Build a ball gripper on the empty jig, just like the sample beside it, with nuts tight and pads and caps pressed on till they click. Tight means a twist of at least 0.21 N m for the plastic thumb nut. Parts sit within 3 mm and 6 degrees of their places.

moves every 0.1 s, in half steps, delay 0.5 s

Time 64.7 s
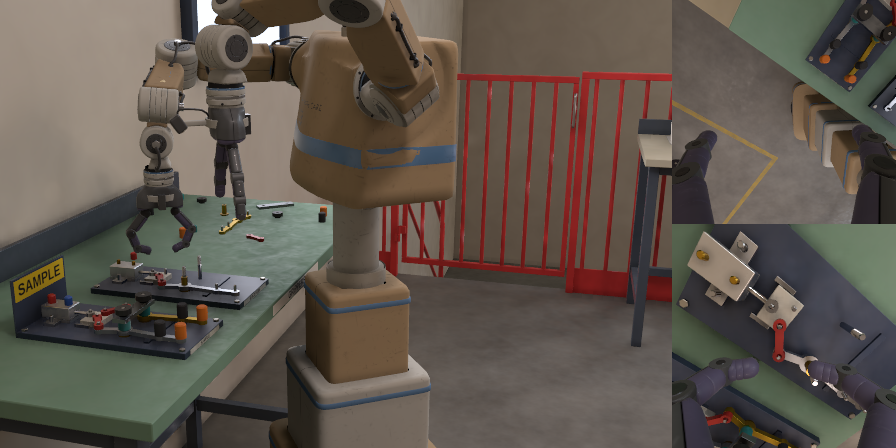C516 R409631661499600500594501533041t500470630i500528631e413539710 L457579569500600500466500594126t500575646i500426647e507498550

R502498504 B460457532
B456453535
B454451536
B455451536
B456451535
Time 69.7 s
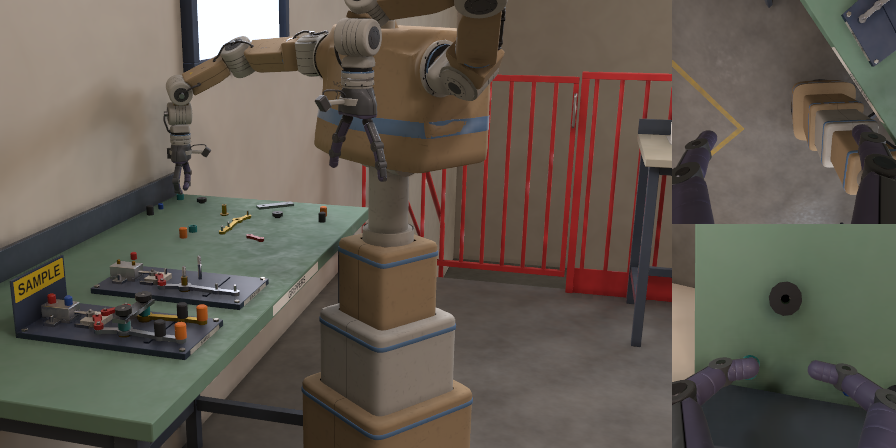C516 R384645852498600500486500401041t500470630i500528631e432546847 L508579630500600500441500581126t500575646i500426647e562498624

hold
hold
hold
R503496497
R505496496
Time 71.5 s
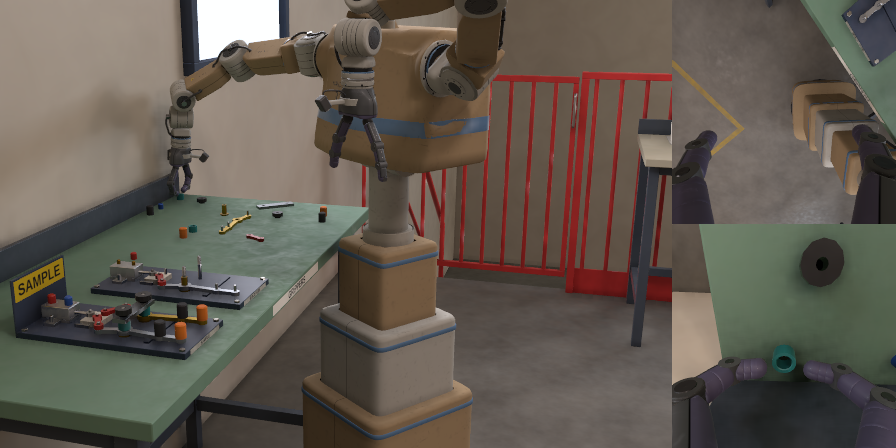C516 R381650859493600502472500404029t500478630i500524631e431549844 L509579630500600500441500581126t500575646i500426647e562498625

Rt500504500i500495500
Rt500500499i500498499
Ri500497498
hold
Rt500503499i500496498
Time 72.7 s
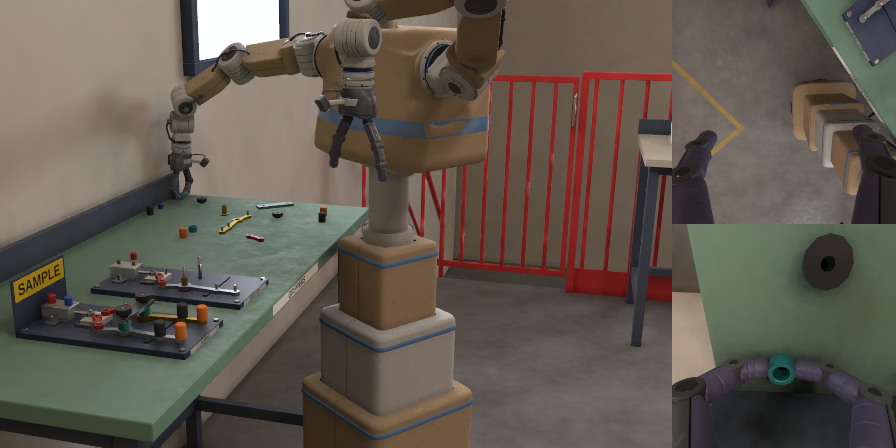C516 R381652859493600502472500404018t500481630i500515630e431550844 L509579630500600500441500581126t500575646i500426647e562498625

R544480486
R527494491
R512496497
hold
hold
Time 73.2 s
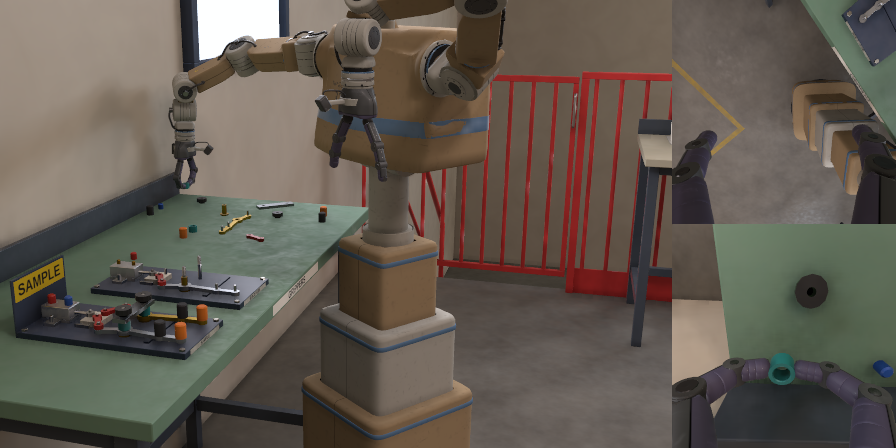C516 R388641857498600500472500404018t500481630i500515630e438544852 L509579630500600500441500581126t500575646i500426647e562498624

hold
B504504501
B510510504
B518518506
B526526509
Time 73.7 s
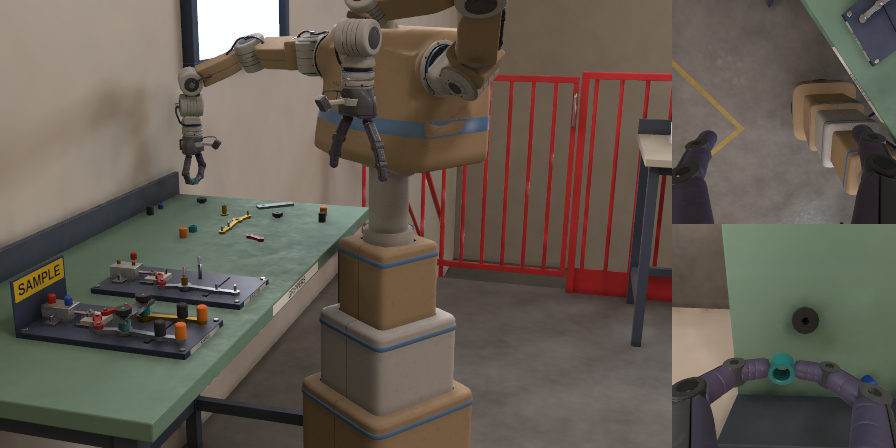C516 R392640856500600500472500404018t500481630i500515630e440543854 L509579630500600500441500581126t500575646i500426647e562498625

B533533511
B538538513
B543543514
B547547516
B548549516
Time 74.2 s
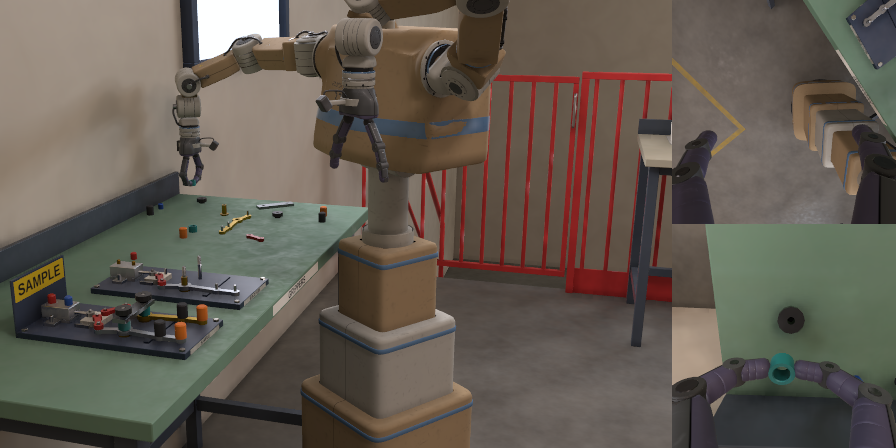C516 R390640848500600500473500404018t500481630i500515630e437543843 L509579623500600500440500580126t500575646i500426647e562498615

R504496500 B548550516
B548549516
B545545516
B542543515
B537538513
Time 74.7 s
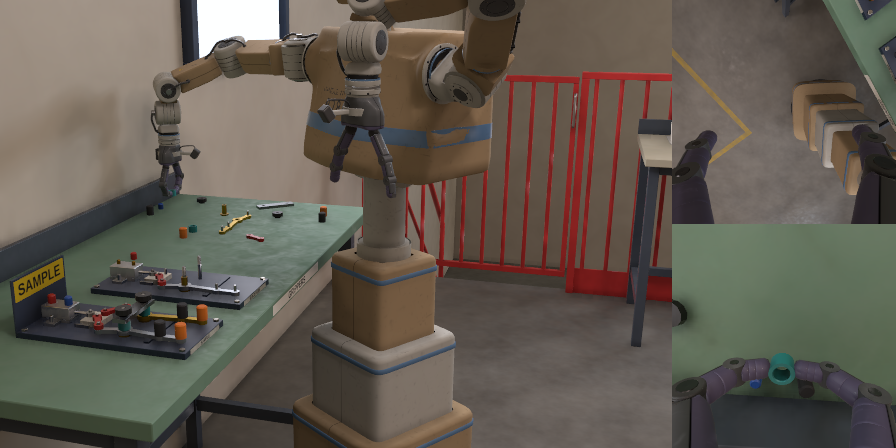C516 R381640811500600500478500403018t500481630i500515630e428543808 L510579592500600500437500577126t500575646i500426647e565498587

B532532511
B526525508
B518517506
B509509503
hold
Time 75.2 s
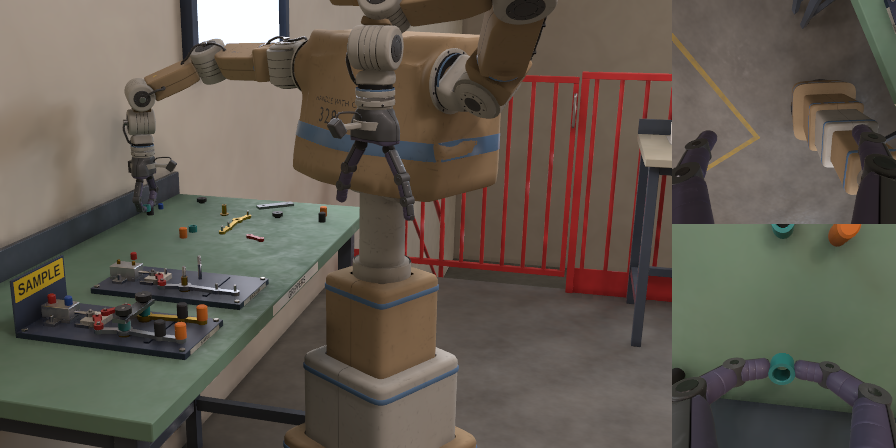C516 R374640773500600500483500402018t500481630i500515630e421543777 L514579562500600500433500574126t500575646i500426647e568497562

hold
hold
hold
hold
hold
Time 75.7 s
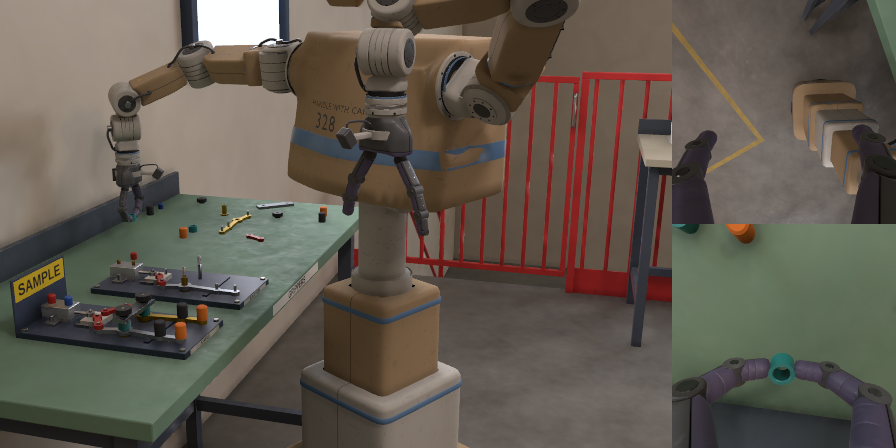C516 R371639753500600500485500401018t500481630i500515630e418543758 L517579545500600500431500572126t500575646i500426647e571497547

hold
hold
hold
hold
R509478485
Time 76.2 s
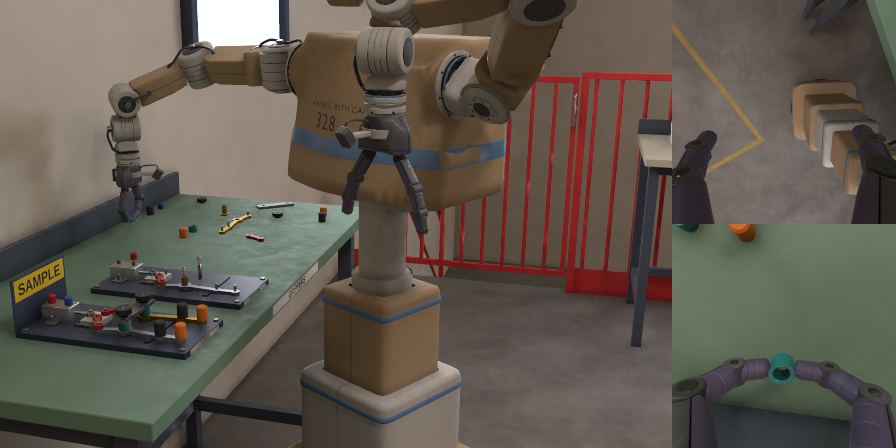C516 R370640753500600500485500401018t500481630i500515630e418543758 L516579545500600500431500572126t500575646i500426647e570498547

R519462468500498500500
R534460440500496500500
R546474418500494500500
R554486395500494500500
R560494384499494498500
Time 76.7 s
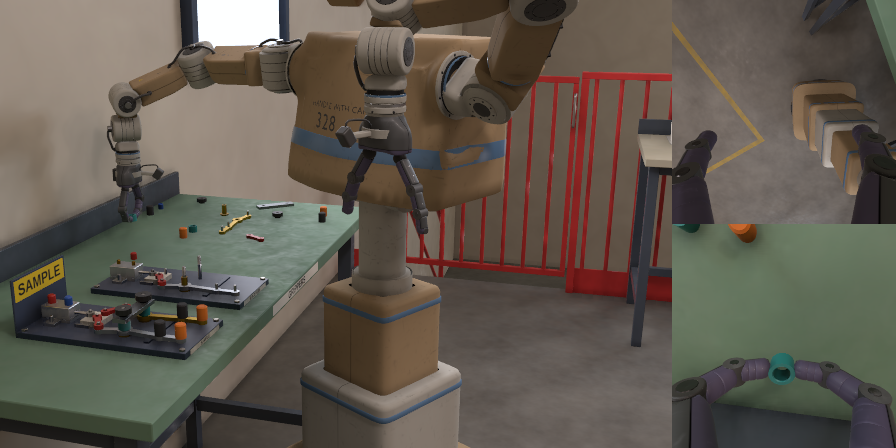C516 R371640753500600500485500401018t500481630i500515630e419543759 L516579546500600500431500572126t500575646i500426647e570498547

R565498380499492498500
R565498380499492498500
R565498380497492499500
R563498380497492497500
R563498382498492496500
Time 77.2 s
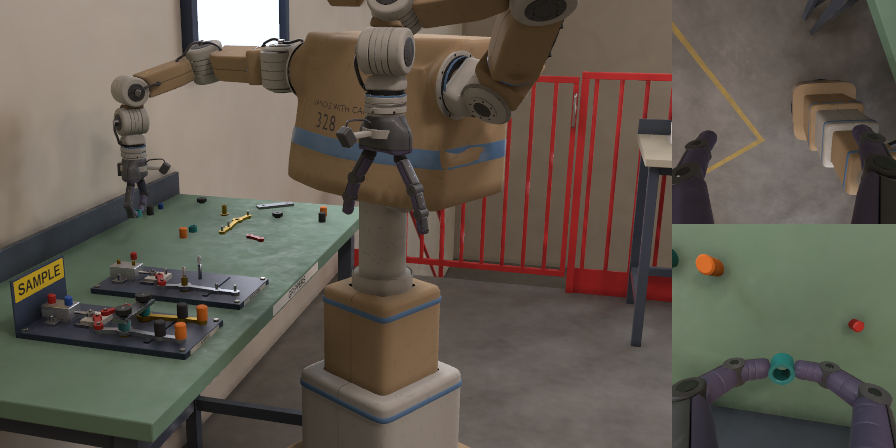C516 R380633734499600501489501401018t500481630i500515630e420542761 L517579546500600500431500572126t500575646i500426647e570497547

R565496380499494498500e440502404
R563496382499494498500e445502391
R564496378497492499500e449488372
R565498380499492498500e458482364
R561496386500492500500e473484357
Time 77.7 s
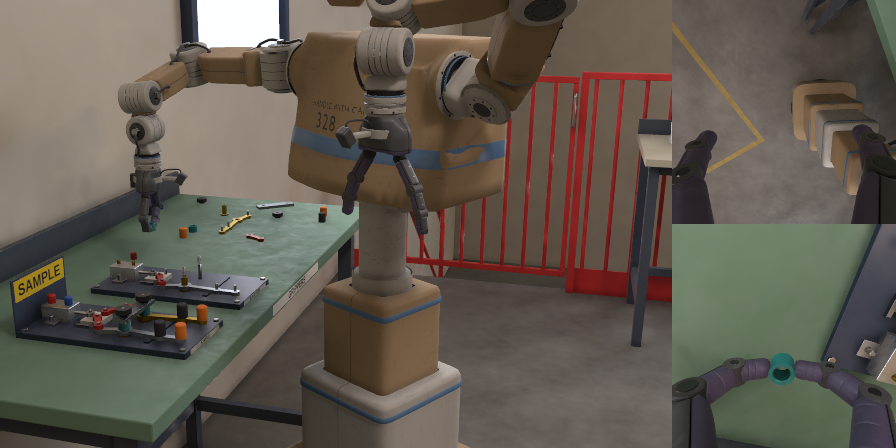C516 R395633704499600500496500400018t500481630i500515630e409544747 L516579546500600500431500572126t500575646i500426647e570497548

R559496393500494500500e487486366
R553498404497494499500e500484381
R540498429
R523496458
R512498482500498500500
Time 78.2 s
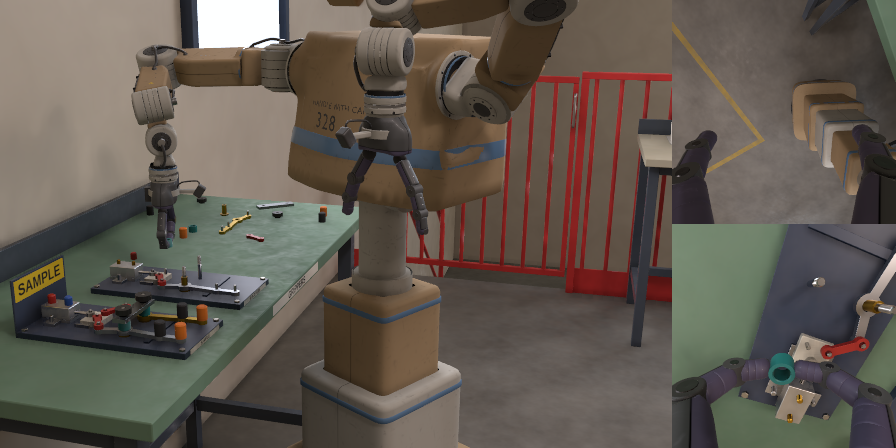C516 R409633676500600500502500400018t500481630i500515630e399542723 L516579546500600500431500572126t500575646i500426647e570498548

hold
hold
R501498502497500499500
hold
hold
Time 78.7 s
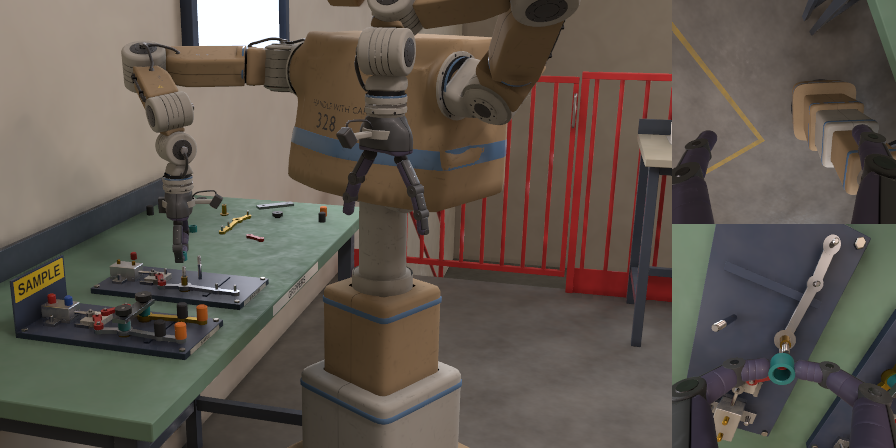C516 R420633655500600500506500400018t500481630i500515630e398539696 L517579545500600500431500572126t500575646i500426647e570497548

hold
hold
R502498504
R500498504
hold
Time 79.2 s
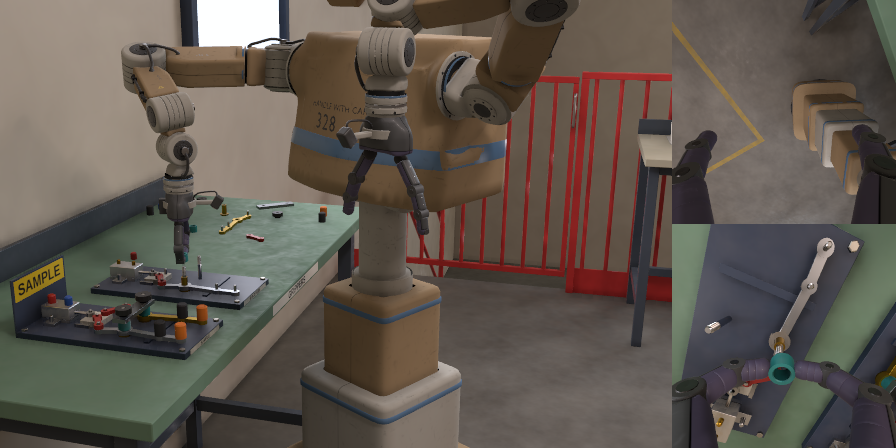C516 R421633654500600500507500400018t500481630i500515630e398539696 L517579545500600500431500572126t500575646i500426647e570497548

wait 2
R502508504503500507500
R502518506503500512500
R504526505500500511500
R502526504
R502522504
R501516502500500500500
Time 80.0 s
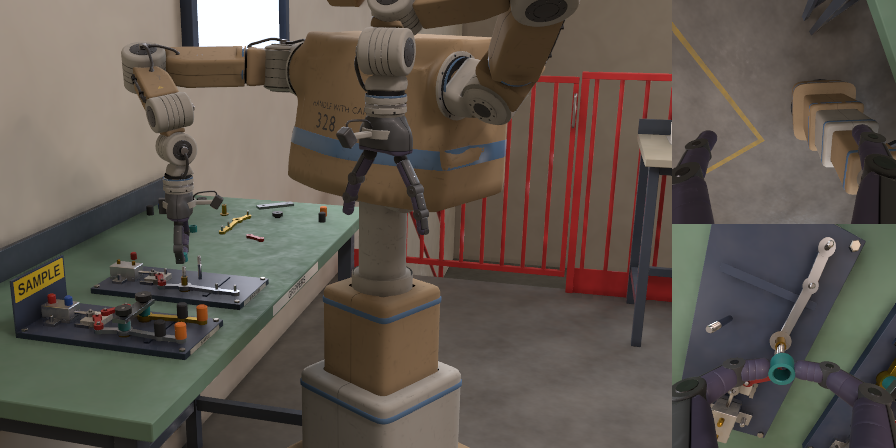C516 R420633654500600500507500400018t500481630i500515630e398539696 L517579545500600500431500572126t500575646i500426647e570497548

R503508501
hold
hold
hold
R501498502
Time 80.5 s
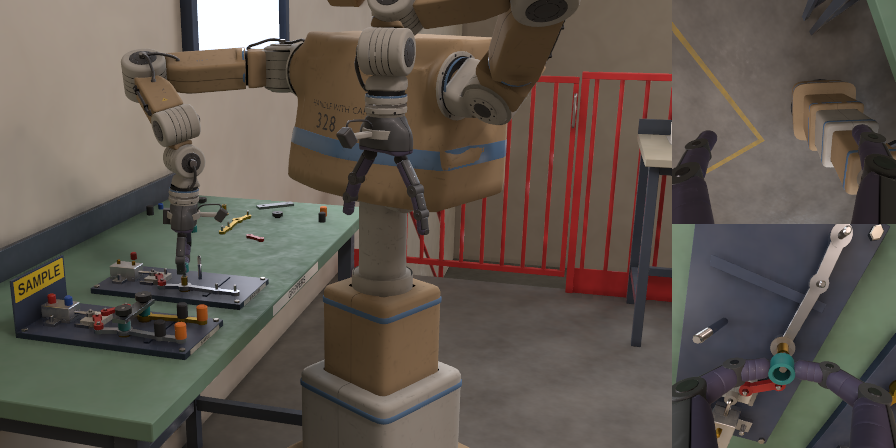C516 R420640655494600501506501400018t500481630i500515630e399544693 L517579545500600500431500572126t500575646i500426647e570497548

R501502502
R501504502
R501508502
R501508502
R502510504i500497500
R502510504
R501510502
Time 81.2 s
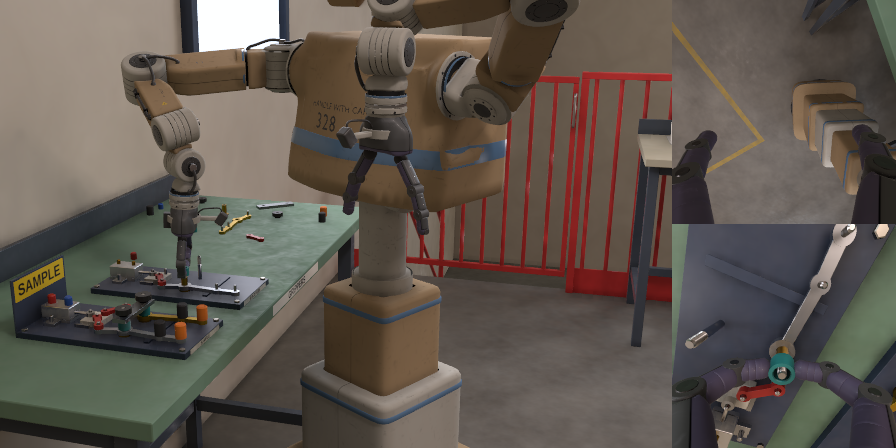C516 R421642655494600501506501400018t500481630i500515630e399545692 L517579545500600500431500572126t500575646i500426647e570497548

R501510502
R501510502
R501508502
hold
hold
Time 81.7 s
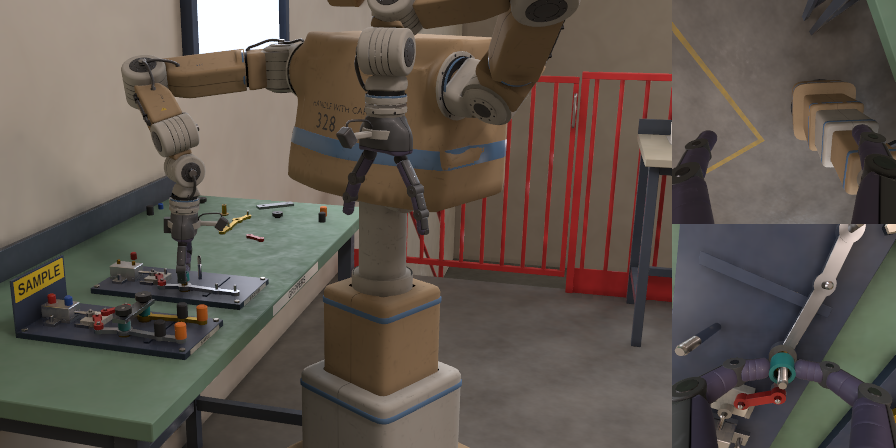C516 R420644655494600501506501400018t500481630i500516631e399547692 L517579545500600500431500572126t500575646i500426647e570497548

R501498502
hold
hold
hold
hold
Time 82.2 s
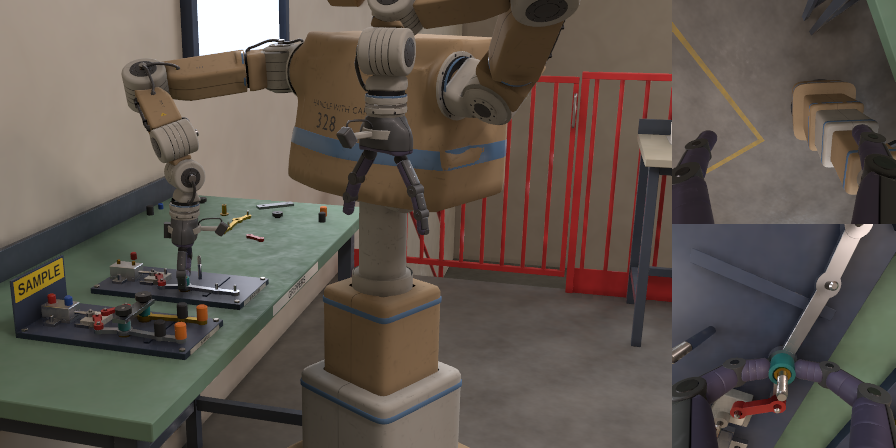C516 R420646655494600501506501400017t500481630i500515631e400548692 L517579545500600500431500572126t500575646i500426647e570497548

hold
R501498502t500501499i500498499
R501496502t500501500i500499500
Rt500498500i500502500
R501492502t500496500i500504500
R501470502t500493500i500508500
R503448501i500508500
R503442501t500498500i500505500
R501446502i500502499e497456499
R501454502e501456497
R503464501e502460495
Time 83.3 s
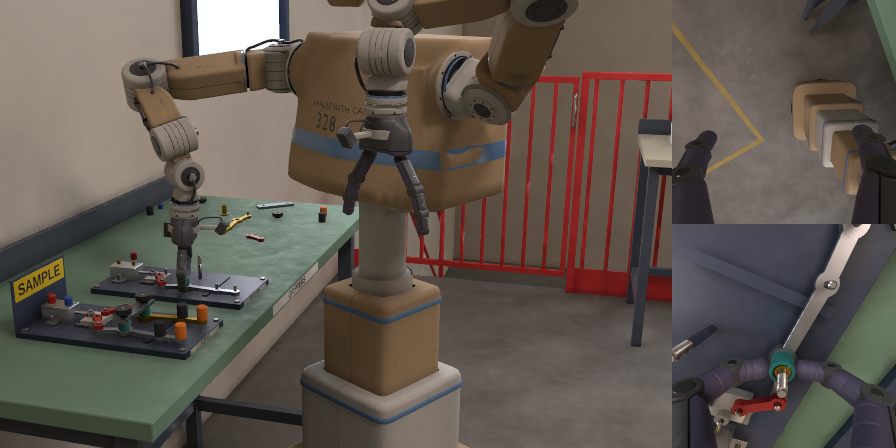C516 R420645655494600501506501400023t500478630i500518631e400548692 L517579545500600500431500572126t500575646i500426647e570497548

R502480504
hold
R501498502
hold
hold
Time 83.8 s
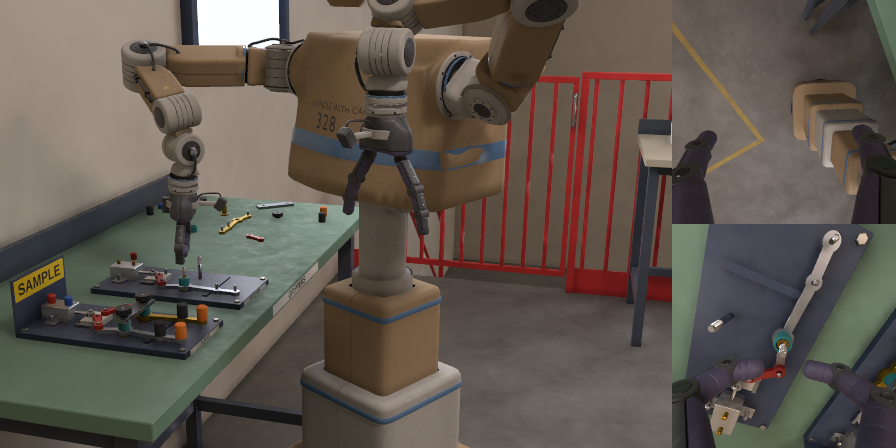C516 R420633655494600500506501400032t500475630i500524631e399538693 L517579545500600500431500572126t500575646i500426647e570498548

hold
B500500497
B502500490
B504500478
B505500466
B507500455
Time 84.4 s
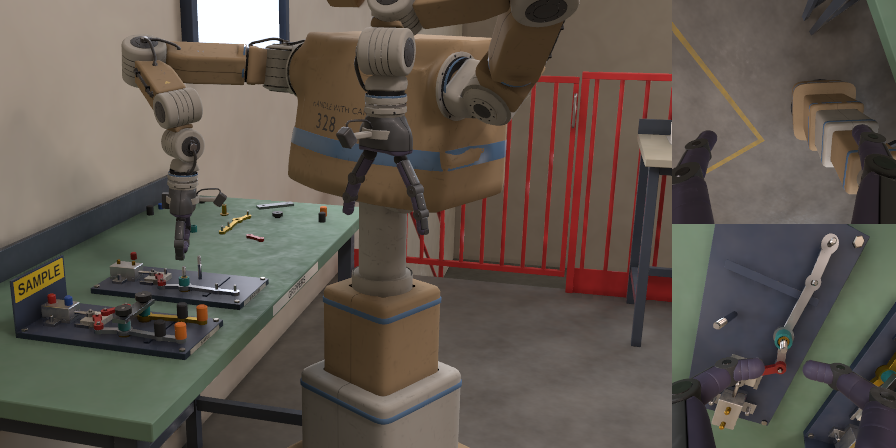C516 R420631655494600501506501400032t500475630i500524630e399536693 L517579545500600500431500572126t500575646i500426647e570498548

B509499445
B510499436
B511499428
B513499422
B513499418
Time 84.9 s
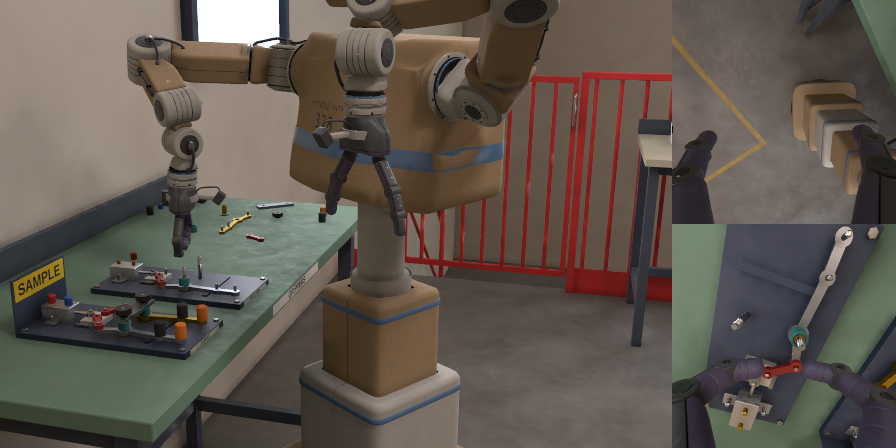C516 R419631661494600501499501400032t500475630i500524630e400536699 L507579545500600500436500577126t500575646i500426647e563498544

B513499417
B513499416
B513499417
B513499421
B512499427
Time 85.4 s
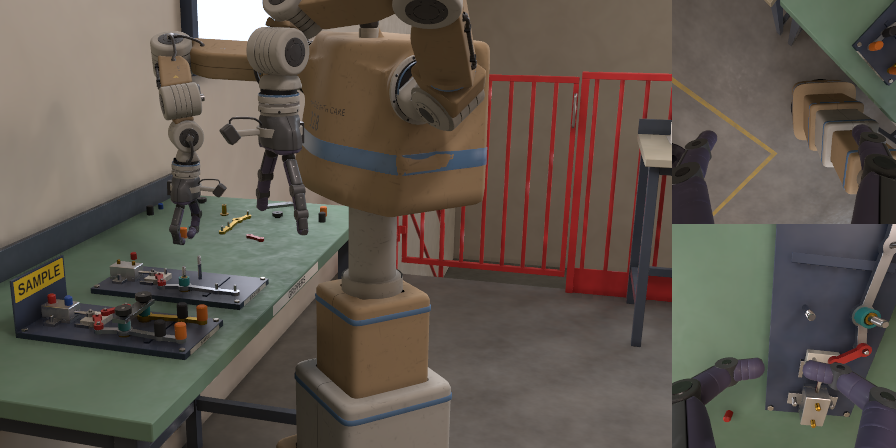C516 R418631686495600503472501404032t500475630i500524630e411536729 L471579550500600500459500591126t500575646i500426647e522498534

B510499435
B509500442
B507500454
B506500464
B504500477
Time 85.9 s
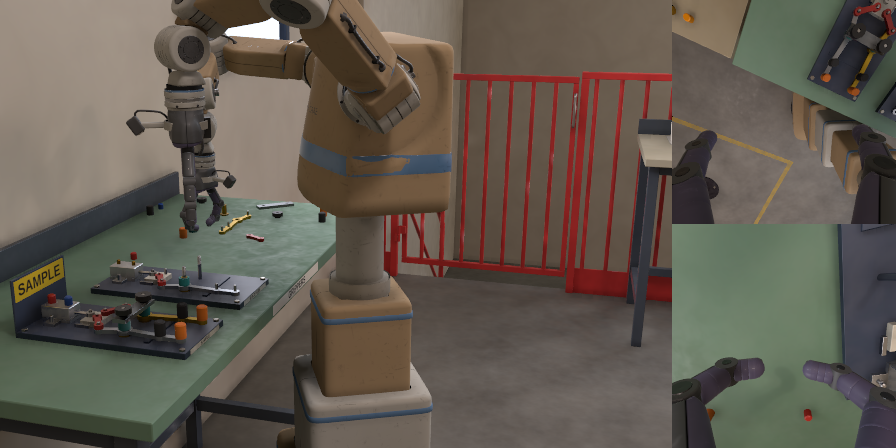C516 R423631708496600504448501414032t500475630i500524630e426536750 L440579563500600500484500599126t500575646i500426647e489498534

B502500489
hold
hold
hold
hold
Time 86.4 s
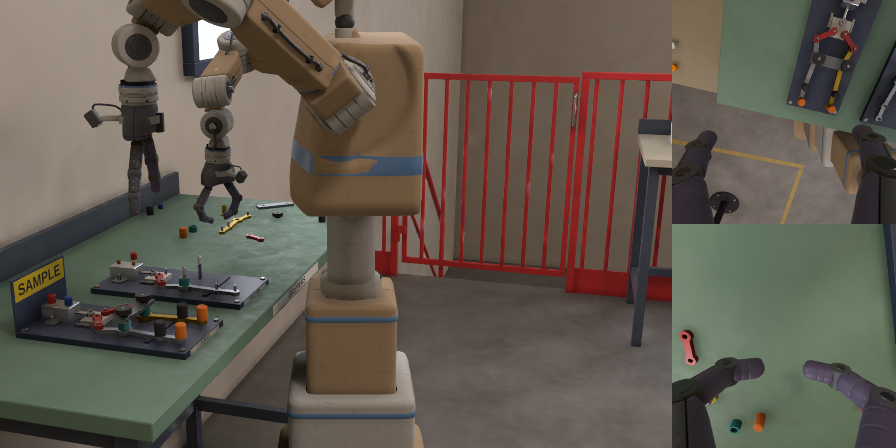C516 R430631723497600504434501425032t500475630i500524630e442536765 L421579577500600500502500600126t500575646i500426647e460498541

R499500513
R498500531
R496504562497502499500
R493510587495504498500
R493514612494504496500
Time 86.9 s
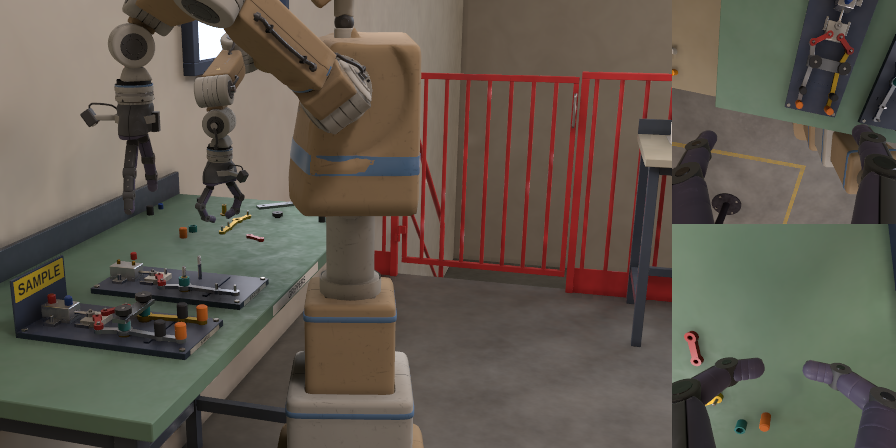C516 R430631723497600505434501425032t500475630i500524630e442536765 L420579578500600500503500600126t500575646i500426647e459498541

R491514623496502495500
R488514626497504497500e566506555
R487514625e554500540
R487512625500504500500
R488512626
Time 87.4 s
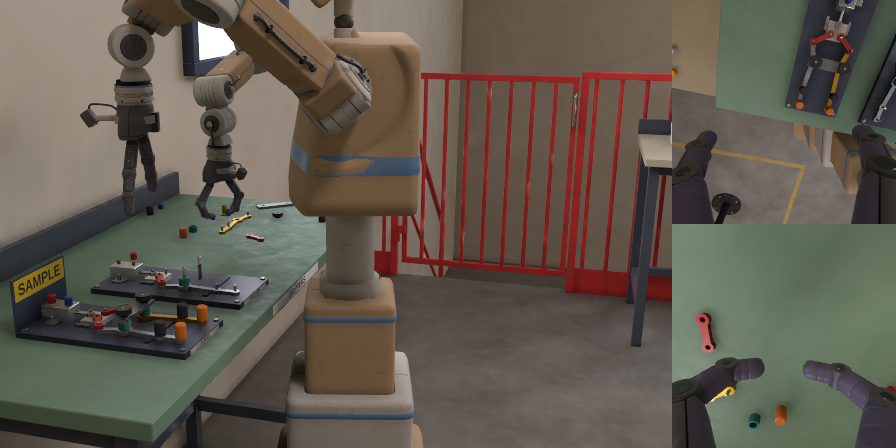C516 R429633737498600502432500426032t500475630i500524630e450537775 L420579578500600500503500600126t500575646i500426647e460498541

R489514624501504502500
R490514626
R488512626503504501500
R488512622
R489512613503504501500e465534480
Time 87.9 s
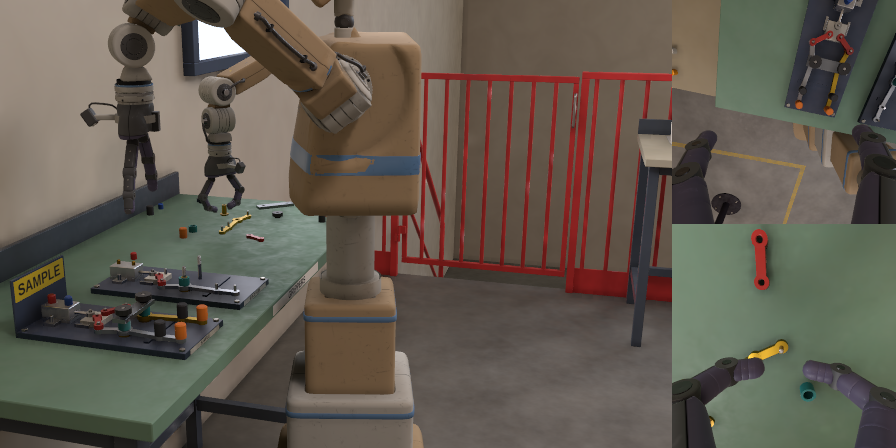C516 R425638772501600499430500429032t500475630i500524630e468539789 L420579578500600500503500600126t500575646i500426647e459498541

R490512595
R494510570503502501500
R494504544
R497500519
hold
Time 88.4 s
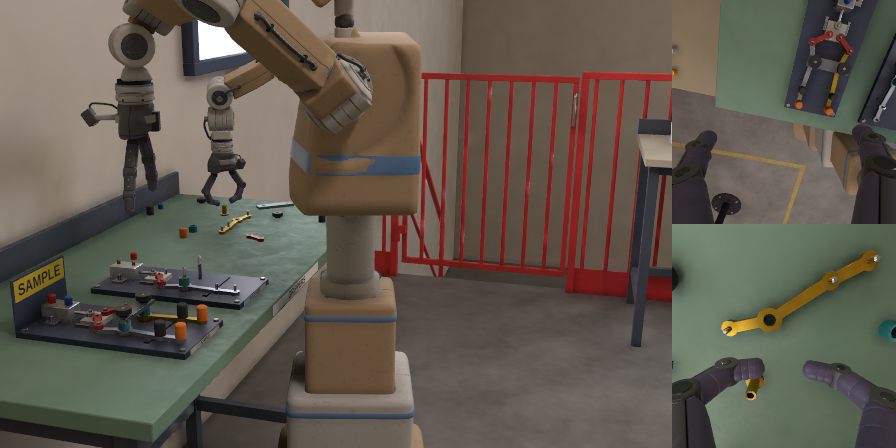C516 R422642804500600499428499431032t500475630i500524630e466544788 L420579578500600500503500600126t500575646i500426647e459498541

hold
hold
hold
hold
R504494494
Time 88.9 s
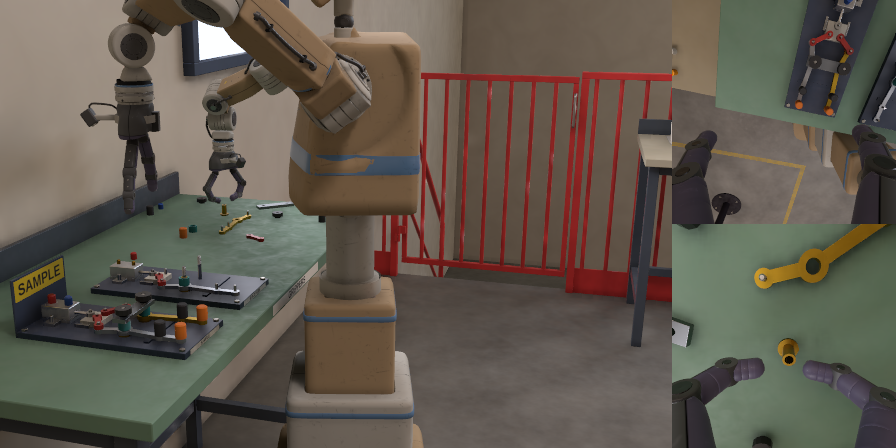C516 R420644816500600499427500431032t500475630i500524630e459550782 L420579578500600500503500600126t500575646i500426647e460498541

hold
hold
hold
R501502493t500506500i500495500
R498510490
R499518492
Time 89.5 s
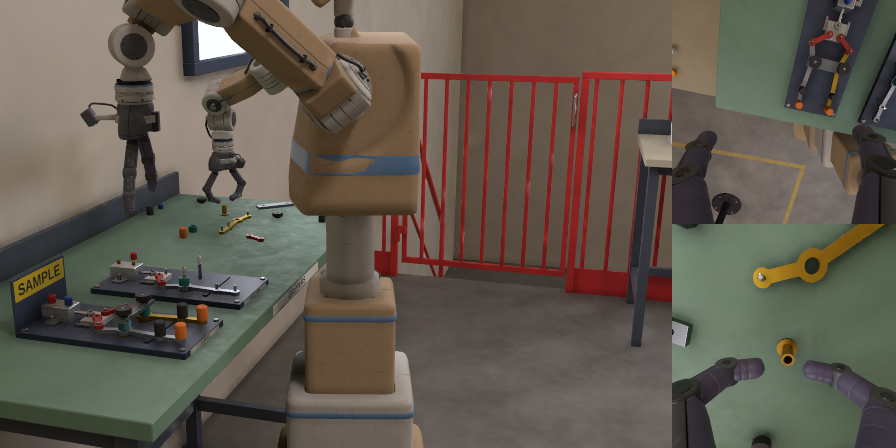C516 R420643815500600500427500431032t500475630i500524630e460549783 L420579578500600500503500600126t500575646i500426647e459498541

R500524496t500502500i500495500
R504524498t500502500i500495500
R503518497t500502500i500495500
R503508497t500503500i500495500
Rt500504500i500495500
Rt500504500i500495500
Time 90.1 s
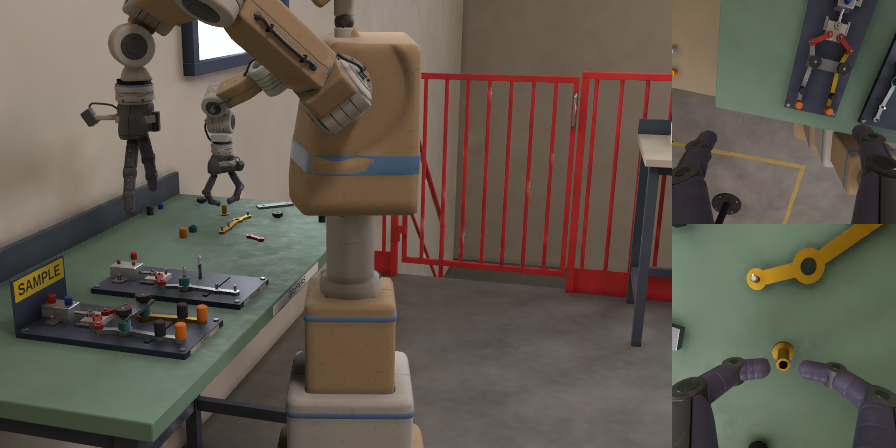C516 R420646814500600500427500431023t500481630i500520630e458551782 L420579578500600500503500600126t500575646i500426647e459498541

Rt500504500i500495500
Rt500500499i500498499
Rt500500498i500497498
R503492497
R503476492t500503499i500496498
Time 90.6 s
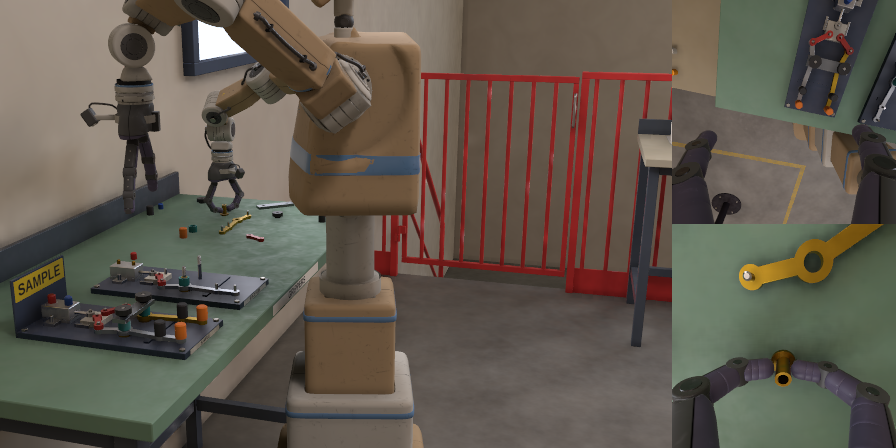C516 R420651814500600500427500431011t500485630i500512631e457555780 L420579578500600500503500600126t500575646i500426647e460498541

R504456483
R507432460
R507416434
R507424404
R508444380e528464516 Le495502504
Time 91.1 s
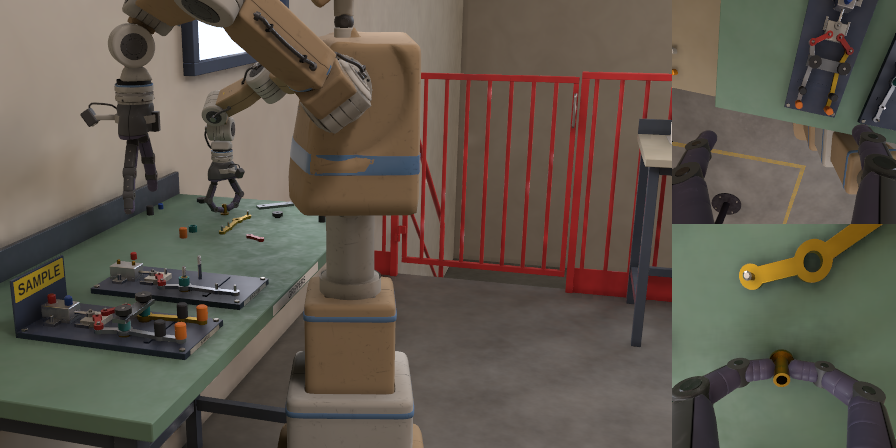C516 R419649814500600500427500431010t500485630i500511630e458553781 L420579578500600500503500600126t500575646i500426647e459498541

R508470369
R508488369
R509496366
R509498366
R509498366
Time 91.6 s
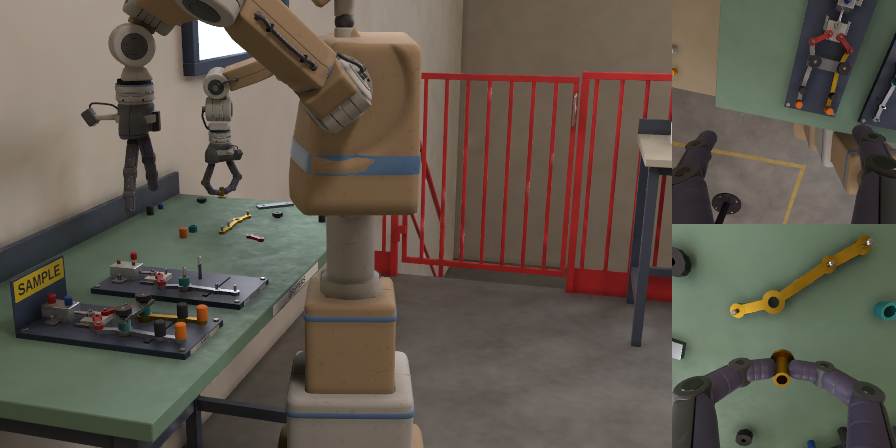C516 R420634799499600501427500431009t500485630i500511630e468542789 L420579578500600500503500600126t500575646i500426647e460498541

R508500364497498499500e440498460 Le496502502
R507498367
R508498369e427492440 Le496502502
R510498368e426490427
R508498369e425492419
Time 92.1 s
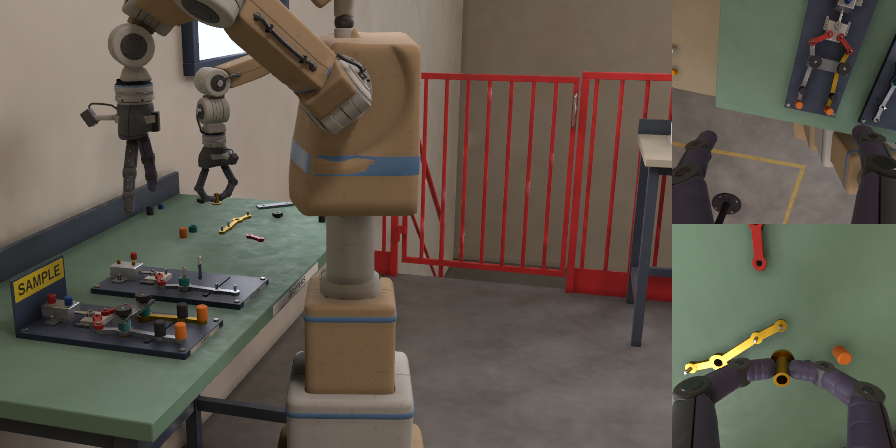C516 R422631763499600501427500431009t500485630i500511630e464540787 L420579578500600500503500600126t500575646i500426647e459498541

R510498368499498498500
R508498369e433496396
R508498369e440490388
R506496370e450494386
R508496373e462504388
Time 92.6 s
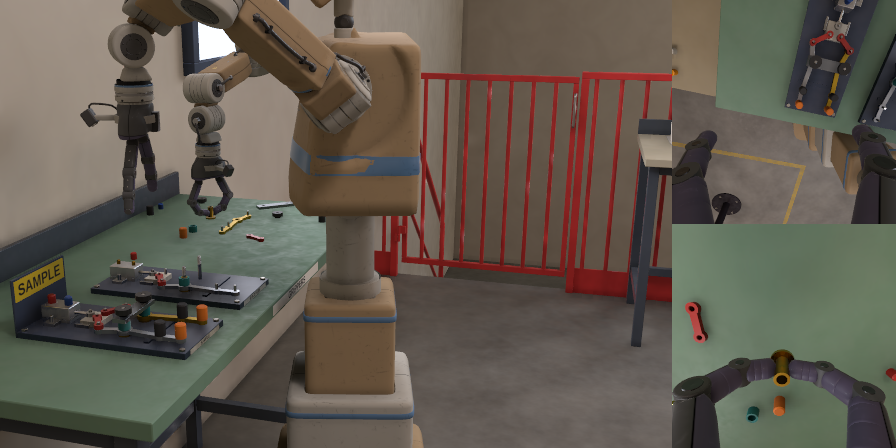C516 R423632733499600500428500431009t500485630i500511630e450539775 L420579578500600500503500600126t500575646i500426647e459498541

R509498372e471510384
R507500378e480510385
R506502396e495502396
R505500424e500490422
R505502455e501492452
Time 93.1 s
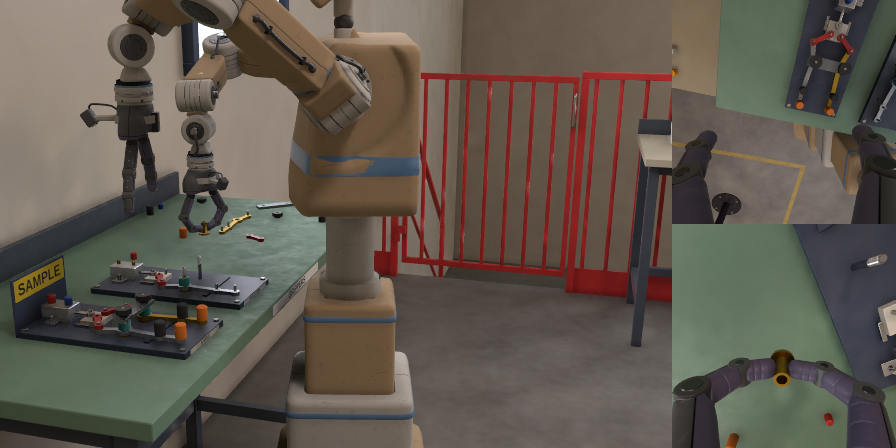C516 R424632696500600501428501430009t500485630i500511630e432538742 L420579578500600500503500600126t500575646i500426647e459498541

R503500481
hold
R503498501498498501500
hold
hold
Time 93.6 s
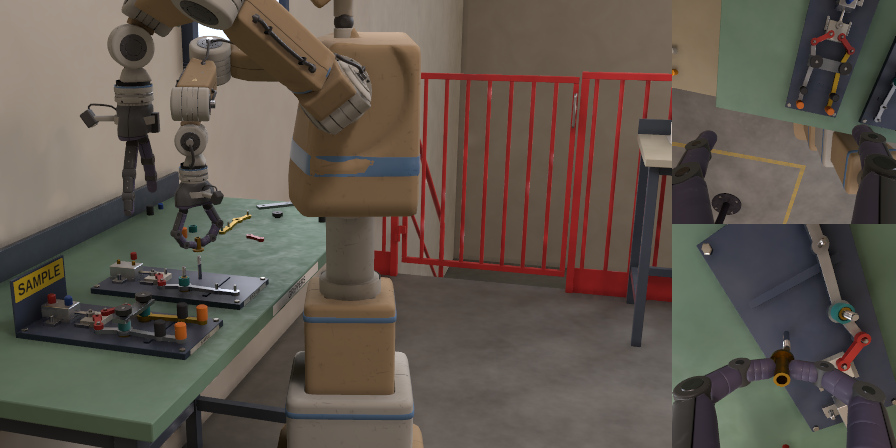C516 R425632673501600501428501430009t500485630i500511630e430538721 L420579577500600500503500600126t500575646i500426647e459498541

R502496504
hold
R502498506
R505502507
R506504508
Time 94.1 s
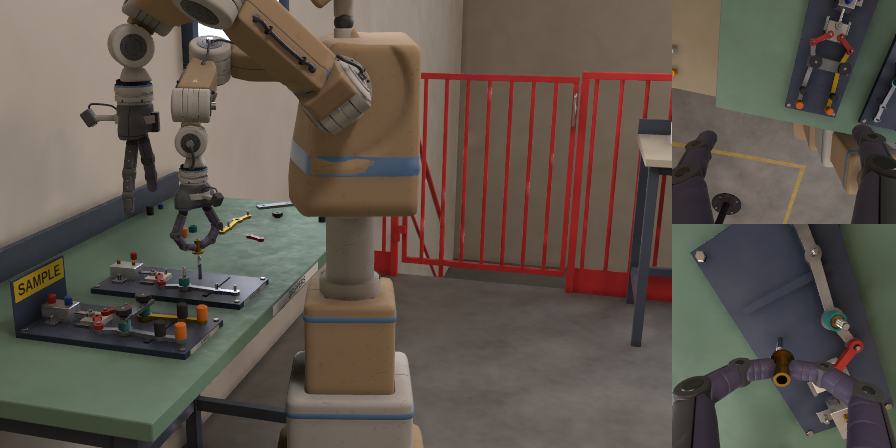C516 R425633671500600500429500430009t500485630i500511630e430538718 L420579578500600500503500600126t500575646i500426647e459498541

hold
hold
hold
hold
hold
